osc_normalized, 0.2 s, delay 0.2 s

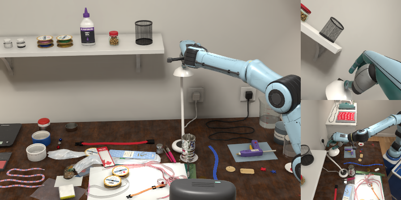R 509 810 427, 44 43 -79, 56 55 62, 14, tips 18 33 148, 18 78 149, 8 52 89, -12 48 79, -25 47 71. Camera -921 -327 1130, 65 61 -44, 68 -73 -1

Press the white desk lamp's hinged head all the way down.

[0.000, -0.001, -0.019, 0.000, 0.000, 0.000, 0.71, 0.000, 0.000, 0.000, 0.000, 0.000, 0.000, 0.000, 0.000, 0.000, 0.000, 0.000, 0.000, 0.000, 0.000, 0.000]
